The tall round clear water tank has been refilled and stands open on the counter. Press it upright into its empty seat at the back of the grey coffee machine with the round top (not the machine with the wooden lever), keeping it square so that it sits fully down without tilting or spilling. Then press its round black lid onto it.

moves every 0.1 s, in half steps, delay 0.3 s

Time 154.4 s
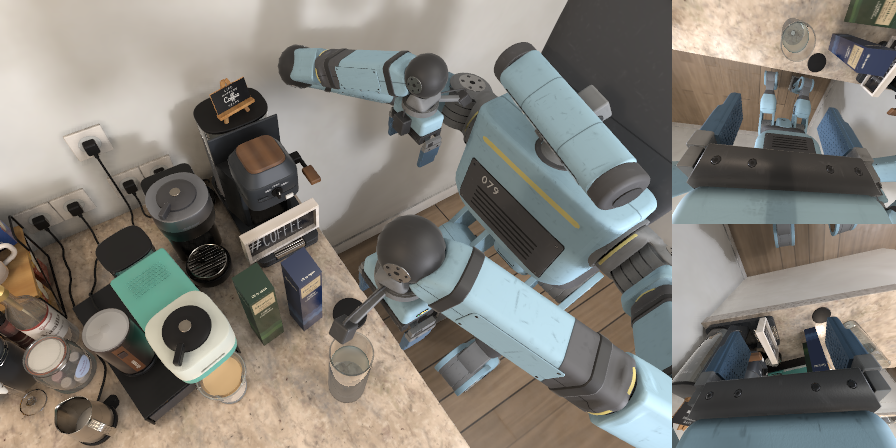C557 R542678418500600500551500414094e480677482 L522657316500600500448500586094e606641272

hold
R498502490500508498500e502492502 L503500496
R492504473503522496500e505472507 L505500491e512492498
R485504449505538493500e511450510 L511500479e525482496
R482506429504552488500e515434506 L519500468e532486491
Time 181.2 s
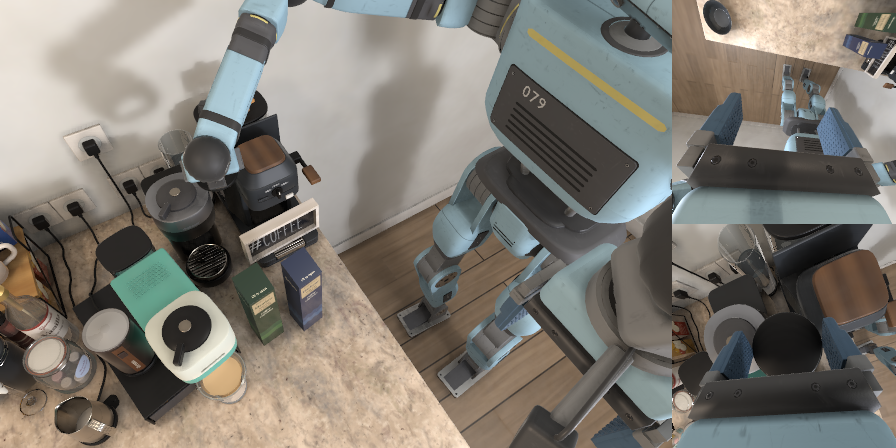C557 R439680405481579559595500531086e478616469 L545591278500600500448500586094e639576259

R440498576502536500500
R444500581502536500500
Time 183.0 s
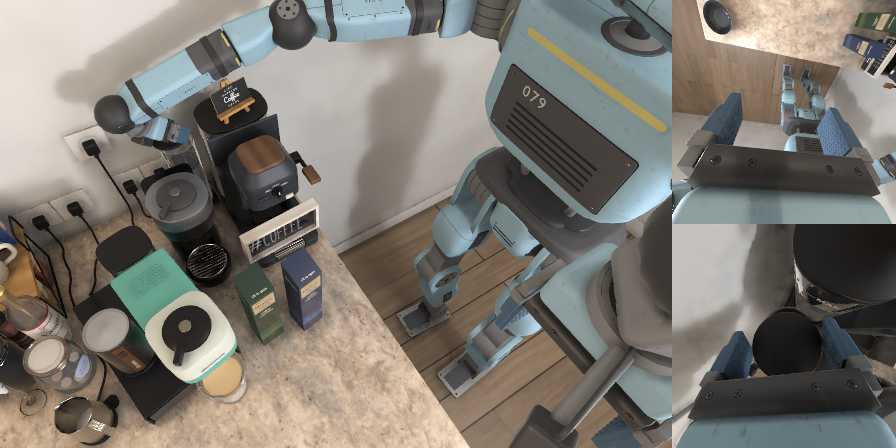C557 R402697448525579556591500459086e478637464 L545591278500600500448500586094e639576259

R503514507
R502516500
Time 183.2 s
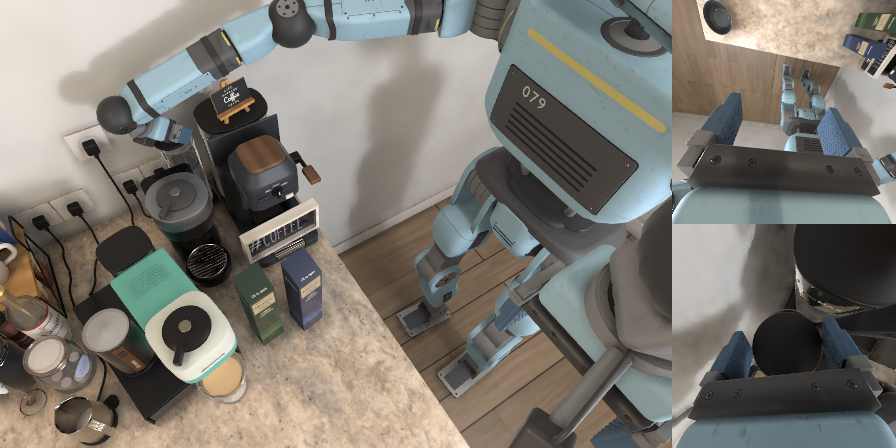C557 R403698449525579556591500459086e478637466 L545591278500600500448500586094e639576259

R500516498
R500514500
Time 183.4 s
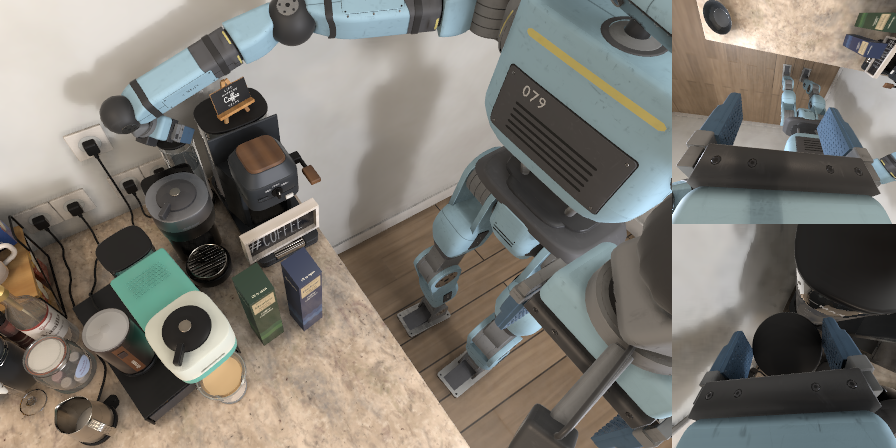C557 R404700451525579556591500459086e478637468 L545591278500600500448500586094e639576259

R500510502
R500508500
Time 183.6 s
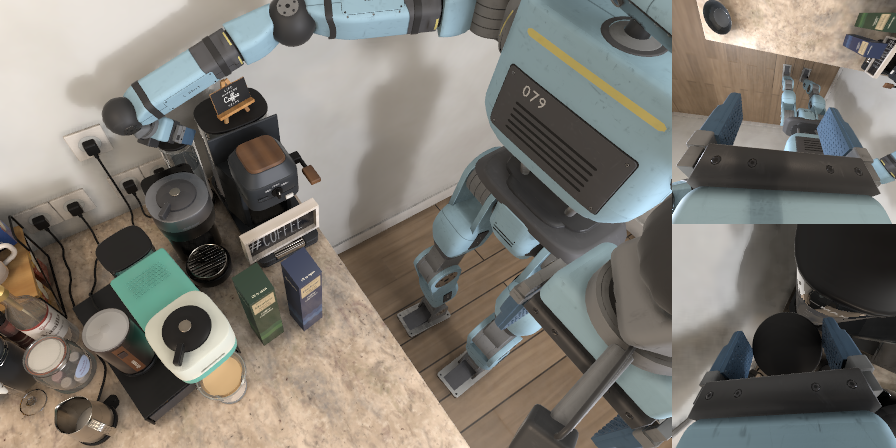C557 R404701451525579556591500459086e478638468 L545591278500600500448500586094e639576259

R500512500
R500516502
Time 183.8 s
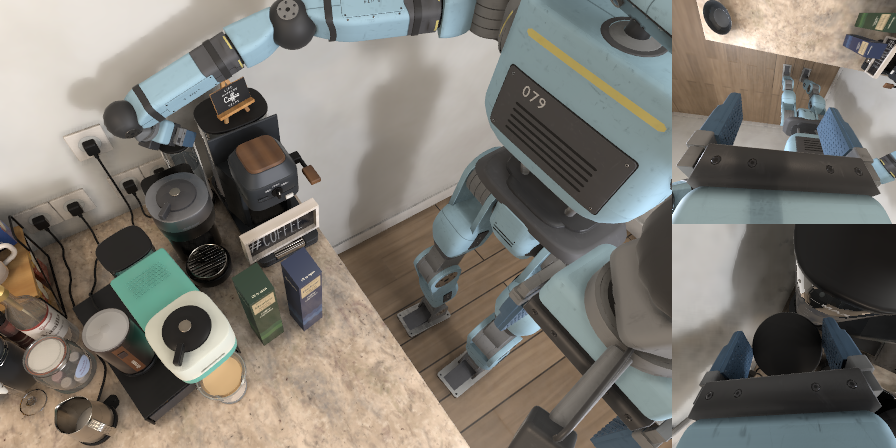C557 R404703451525579556591500459086e478639467 L545591278500600500448500586094e639576259

R500520502
R500520502
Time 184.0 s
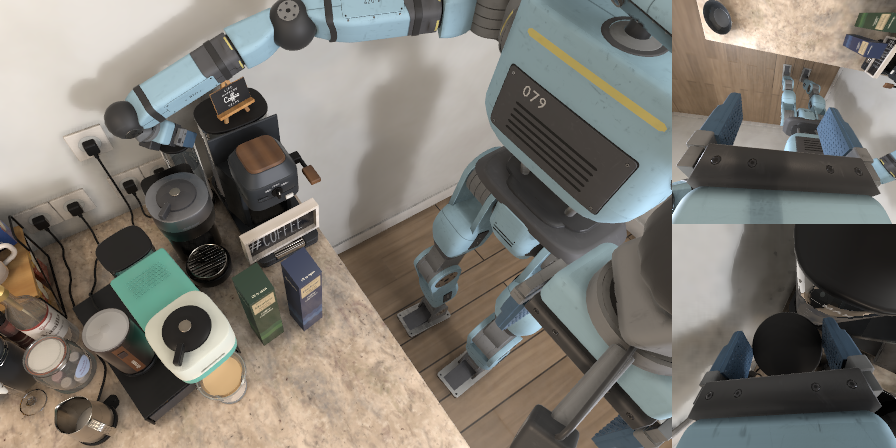C557 R404703451525579556591501459086e479639467 L545591278500600500448500586094e639575259

R500522502
hold
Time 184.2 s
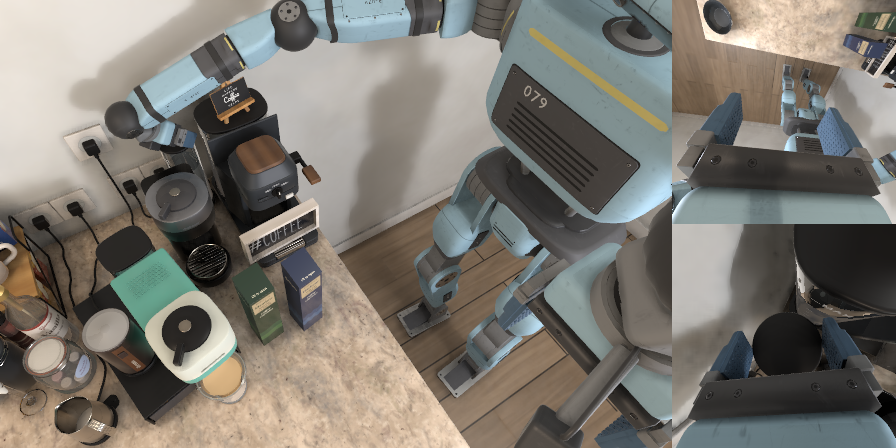C557 R404704451525579556591501459086e479640466 L546591278500600500448500586094e639575259

hold
R500512500
